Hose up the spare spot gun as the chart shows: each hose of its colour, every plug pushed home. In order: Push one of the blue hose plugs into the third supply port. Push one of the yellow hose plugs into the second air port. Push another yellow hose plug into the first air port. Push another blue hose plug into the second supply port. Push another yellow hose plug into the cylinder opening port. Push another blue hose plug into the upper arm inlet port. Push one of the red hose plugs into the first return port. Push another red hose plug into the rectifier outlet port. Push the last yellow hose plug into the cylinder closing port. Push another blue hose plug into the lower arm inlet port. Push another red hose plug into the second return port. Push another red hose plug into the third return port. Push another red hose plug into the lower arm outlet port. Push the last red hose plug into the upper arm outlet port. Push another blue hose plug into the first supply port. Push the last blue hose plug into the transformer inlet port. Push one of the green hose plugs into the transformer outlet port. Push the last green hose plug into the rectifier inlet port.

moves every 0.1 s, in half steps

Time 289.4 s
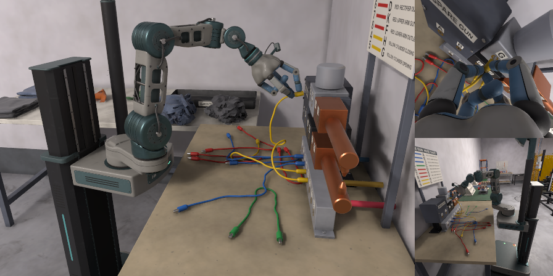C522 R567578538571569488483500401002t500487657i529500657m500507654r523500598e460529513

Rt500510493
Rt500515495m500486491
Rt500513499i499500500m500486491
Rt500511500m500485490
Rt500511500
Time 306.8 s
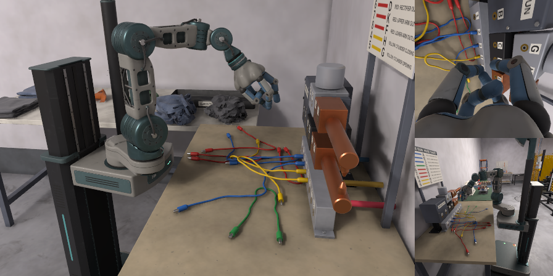C522 R549585530559580492542460419000t500487659i531500658m500497648r523500598e449528504

R508526483461448516500
R507528481459444517500
R508530479459440517500
R507532477460438519500
R506532475461434520500
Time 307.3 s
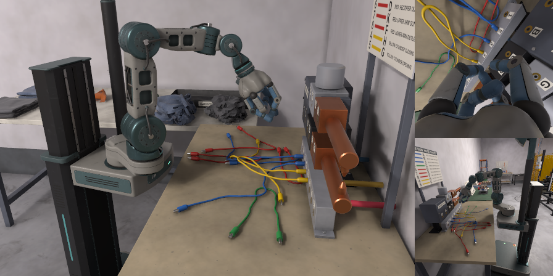C522 R551593525551585490580449470000t500487659i531500658m500497648r523500598e452528506

R504532476461432520500
R503532474461430520500
R503534472462426522500
R503534472464424523500
R502534471468424521500
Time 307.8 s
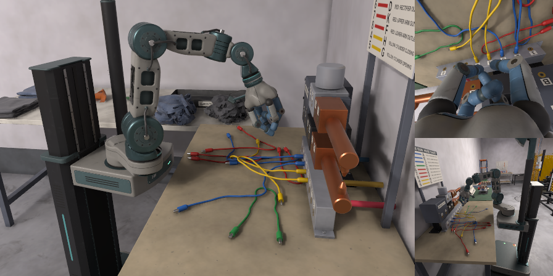C522 R551602518540591490584468543000t500487659i531500658m500497648r523500598e458529507

R499534470470424521500
R496534469473422522500
R497534470475422523500
R495532471479422521500
R495530471482422519500
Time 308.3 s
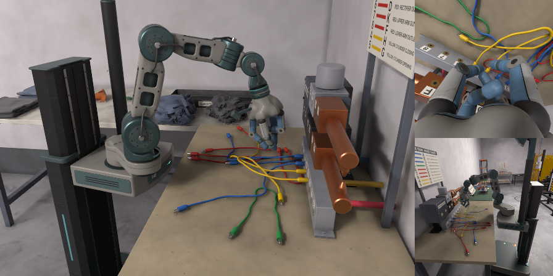C522 R550611510528596491536498593000t500487659i531500658m500497648r523500598e464530506

R493530470484424518500
R491530471485428516500
R492528473487430515500
R490524474492432515500
R491524476493434514500
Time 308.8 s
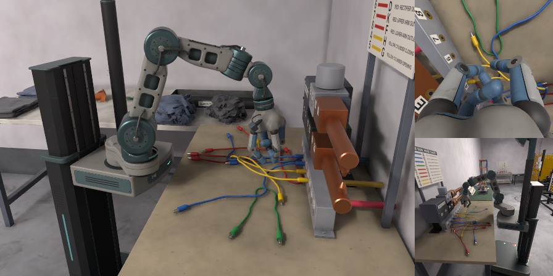C522 R548619503517598495470510595000t500487659i531500658m500497648r523500598e468532503

R491522476494438511500
R490520478496442511500
R491518480498446510500
R492518482499452507500
R491516485501456506500
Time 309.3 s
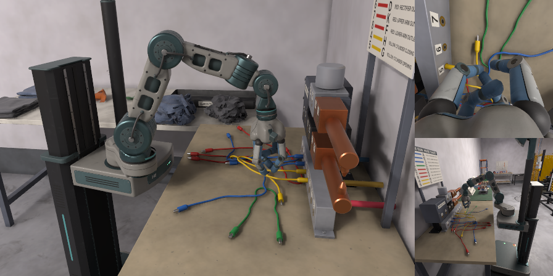C522 R546624498510599498428508569000t500487659i531500658m500497648r523500598e472534500

R491514486501462506500
R494510487500468504500
R495508489502472504500
R494508492501478502500
R495506494501484502500
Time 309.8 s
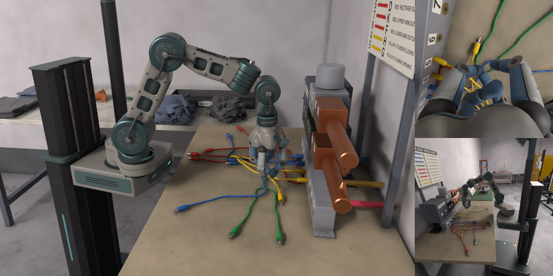C522 R543627494505600502409504542000t500487659i531500658m500497648r523500598e473535498

R496502497501488502500
hold
hold
R500502500
hold
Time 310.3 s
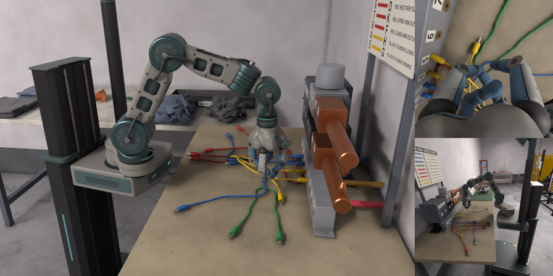C522 R543628494504600502407503537000t500487659i531500658m500497648r523500598e473536497

R500500500
hold
R506504499499496498500
R513510499498490496500
R521518497500480496500
R529524495501472493500
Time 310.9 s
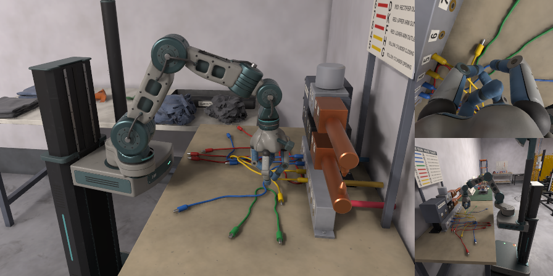C522 R545630493506600502405505530000t500487659i531500658m500497648r523500598e475537497

R528522494501474493500e515520489
R520516495499482494500e501530484
R518510496500486496500e491546480
R519508493502488495500e487576477
R514512498502488495500
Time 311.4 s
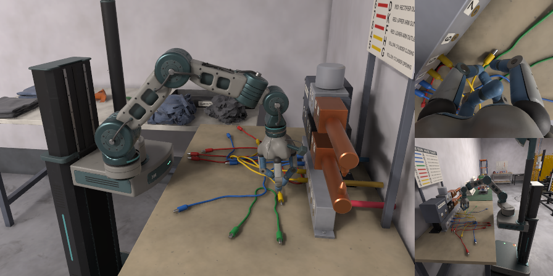C522 R552634492510599504401510512000t500487659i531500658m500497648r523500598e476548493

R506514504500488496500
R510514507501486497500
R506510499501490497500e489610496
Re489576496
R499502498
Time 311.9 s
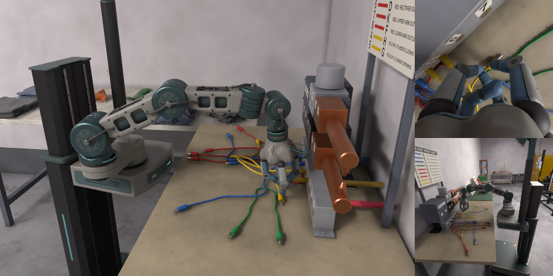C522 R554637492512599505401512504000t500487659i531500658m500497648r523500598e474567492

hold
hold
hold
Rt500502499i503500500m500500501
Rt500495498i510500500m500515508
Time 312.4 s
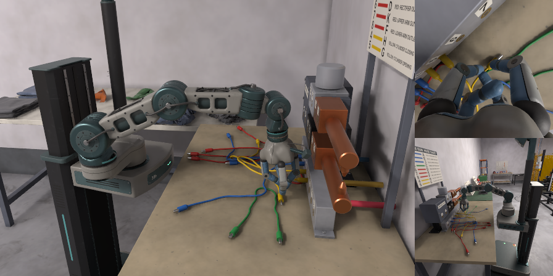C522 R554637492512599506401512504000t500487659i531500658m500498648r523500598e474568492

R500500500i511500500m500515508
Rt500496499i511500500m500515507
Ri512500500m500512505
hold
Rm500505502
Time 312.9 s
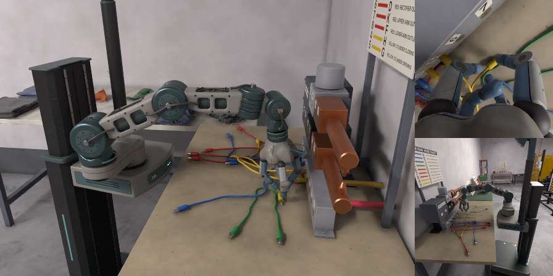C522 R554637492512599506401512504016t500482658i548500658m500517657r523500598e474568492

hold
hold
hold
R500504500
R499510498500502500500
R498518496500504500500
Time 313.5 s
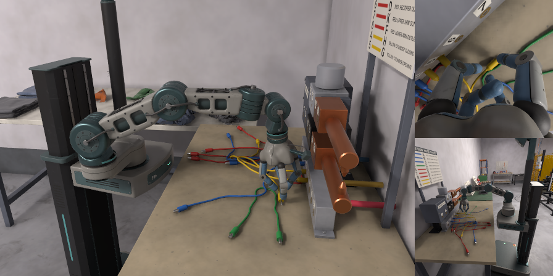C522 R554638492512599506401512504017t500482658i549500658m500518658r523500598e474568492

R498522496
R500520500500502500500
R500514500
R500510500
R500508500
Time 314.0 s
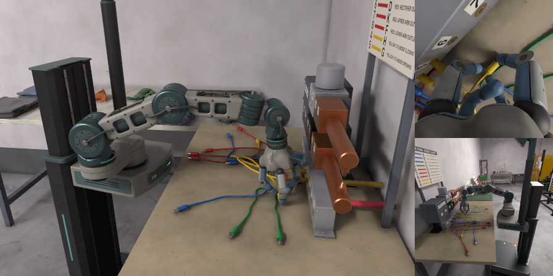C522 R553642491512599505401512506017t500482658i549500658m500518658r523500598e474570492

hold
hold
Rt500502500m500498500
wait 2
Rt500502500m500498500
Rt500502500m500498499
Rm500497499
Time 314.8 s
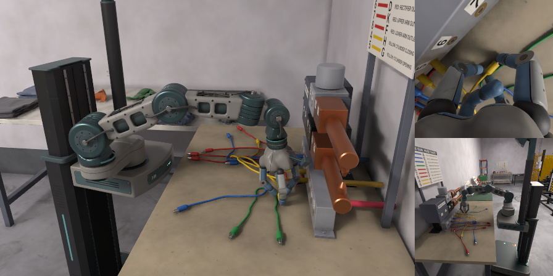C522 R553642492512599505401512506012t500485658i549500657m500516658r523500598e474570492

Rt500502500
Rt500502500
Rm500498499
Rt500502500m500498499
Rt500502500
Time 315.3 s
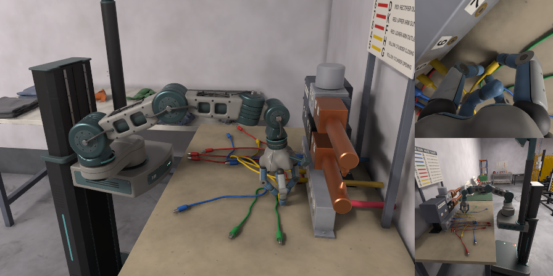C522 R554642492513599505401512506008t500487658i549500657m500514657r523500598e474570492

Rt500502500
Rt500502500m500498500
R500500500t500502500
R500496500
R497490499500502500500m500497499
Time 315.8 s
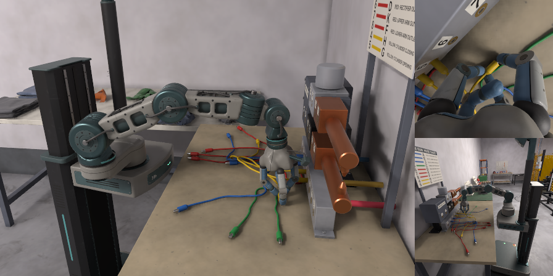C522 R553642492512599505401512506005t500489658i550500658m500513657r523500598e474570492

R492482497500504500500t500502499
R480480494499510503500t500503498
R469484490500516504500t500504498
R459490488498522505500t500504498
R452494483496526506500t500504498
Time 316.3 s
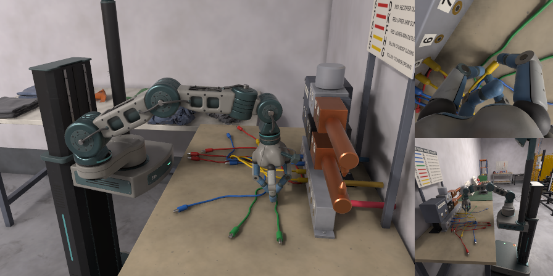C522 R546638489510599502402509520004t500490658i550500658m500513657r523500598e469566493

R449496484497528508500t500504498
R448496482497530508500
R448498482497530508500
R448500482499530507500e466488507
R447502481499532507500
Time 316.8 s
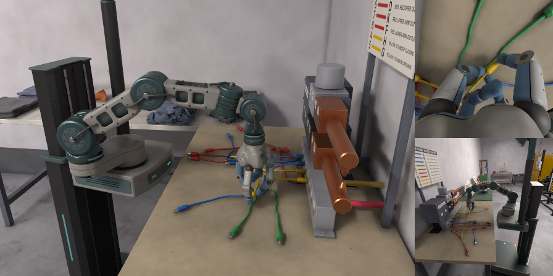C522 R532638484504600499411504546004t500490657i550500658m500513657r523500598e459561495

R449502480499534507500
R449504480499534507500e473474499
R450508479498534505500e477470498
R456510481500530504500e480476494
R466512485500524504500e484482494
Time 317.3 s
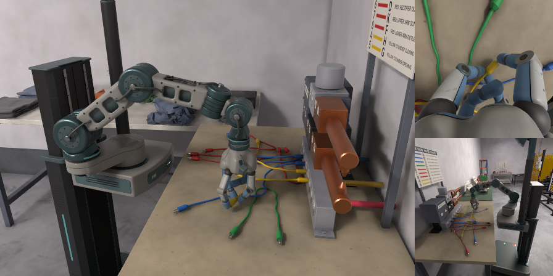C522 R520639480499600498427501568004t500490657i550500658m500513657r523500598e452555495

R477512489500516504500e493488494
R489510494501508502500e497492495
R497508499
R500504500
R500500500498500501500
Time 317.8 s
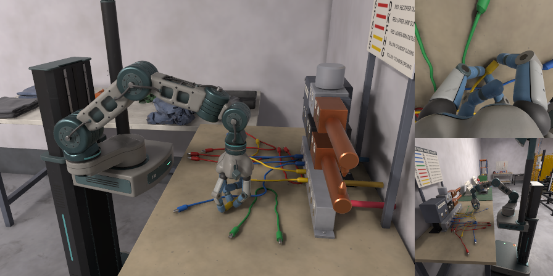C522 R516642478498600498433500574004t500490657i550500658m500513657r523500598e451554494

R500498500
R500500500500500500500
R500500500
hold
hold
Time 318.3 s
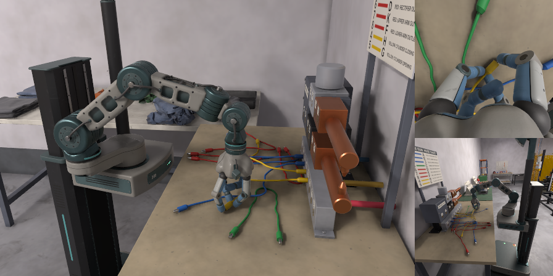C522 R516642478497600498433500574004t500490657i550500658m500513657r523500598e451554494

R499500503494500507500
R498500505487500515500
R496504511476500524500e560490525
R493506514468500535500e589484534
R492506517462500542500
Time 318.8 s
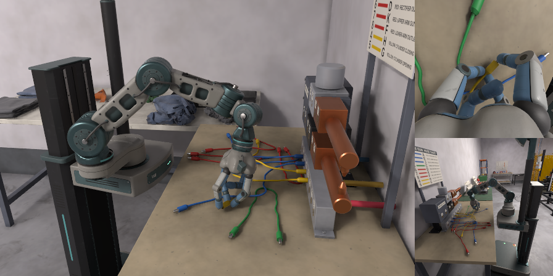C522 R515642479478595480433500574004t500491657i550500658m500513657r523500598e462552499

R491504518459500545500
R487504519459500544500
R489506518459500541500
R492504515467498533500
R494504511478498524500
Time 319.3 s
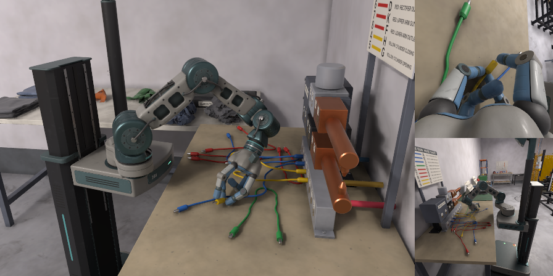C522 R512643483450573454433500574004t500491657i549500658m500513658r523500598e493556514

R495502504488500512500
hold
R498500501
hold
hold
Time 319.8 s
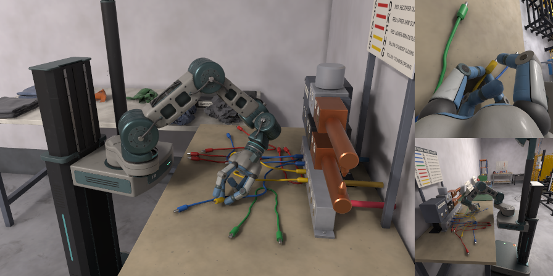C522 R511643483447570451433500574004t500491657i549500658m500514658r523500598e497556518

Rt500499500
R499496498t500499501
R499494498t500499501
R500494500
Rt500501500
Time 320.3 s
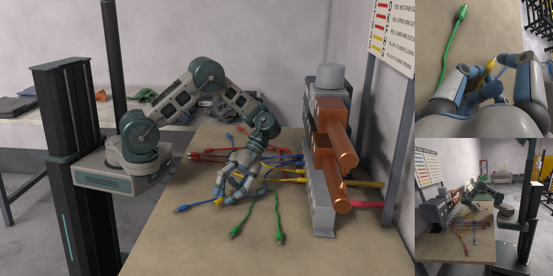C522 R511642483447569451433500574004t500489658i549500658m500512657r523500598e497556518

Rt500502499
Rt500503498
Rt500504497
Rt500504497i491500501m500486493
Ri492500502
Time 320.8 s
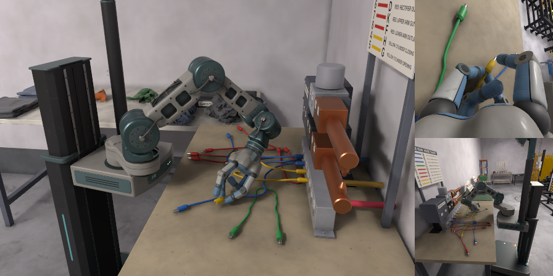C522 R511642483447569451433500574002t500491657i548500658m500512657r523500598e498556518

Ri491500502
Ri490500501
Rt500505499i488500500
Ri487500499
Rt500506499i488500498
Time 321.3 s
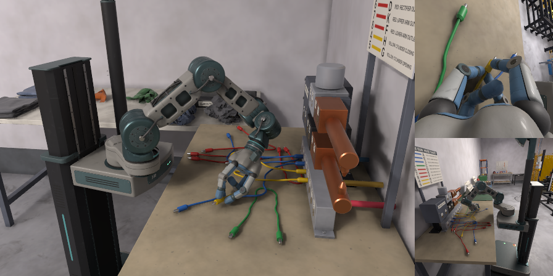C522 R511642483447569451433500574001t500490658i531500659m500510657r523500598e498556518

hold
hold
Rt500500498i492500497
Rt500499498i489500496
Rt500499497i486500495
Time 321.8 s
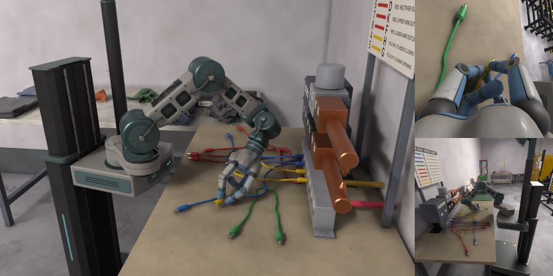C522 R511642483447569451433500574002t500489658i527500658m500509656r523500598e498556518

Rt500501497i484500494
Rt500505497i485500494
Rt500509498i488500495
R500498500
R502490499500506500500
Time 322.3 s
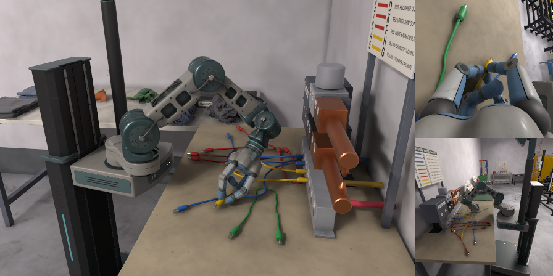C522 R511642483447570452433500574001t500489658i523500657m500509656r523500598e497555518

R501478497500514500500t500503499i502500500
R501464497502524499500t500505499i504500501
R500452500503534496500t500506498i505500501
R495450504506546493500t500508497
R491452509506554489500t500509496i501500500e496464478
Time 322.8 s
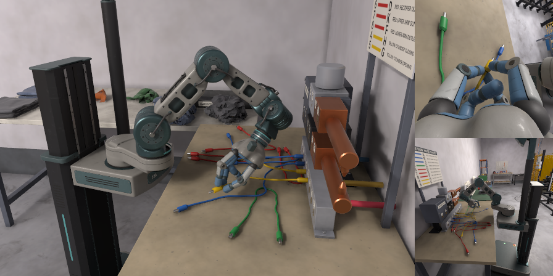C522 R510631484438573472459500591001t500489659i528500658m500509656r523500598e501547515

R487456510507560481500t500510495i497500500e469458466
R488462512506558480500e441460454
R489474510503544483500e435472455
R492482506501530488500e439482460
R494486507500526491500e437488459
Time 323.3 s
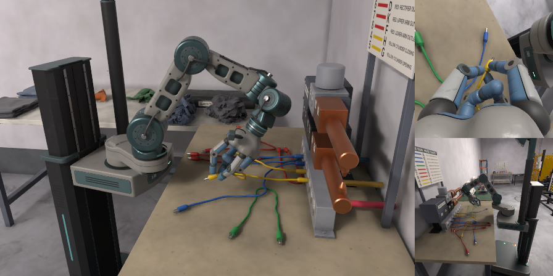C522 R508624487444583498499501600000t500490658i527500659m500509657r523500598e489539505

R494484507502526490500t500501498i496500498e431490451
R493482503502526490500t500501497i494500496e426488451
R492478506500532487500t500502496i492500495e434474462
R492472511500540485500t500505496i491500495e445464481
R490470516500546485500t500508496i490500496e454466501
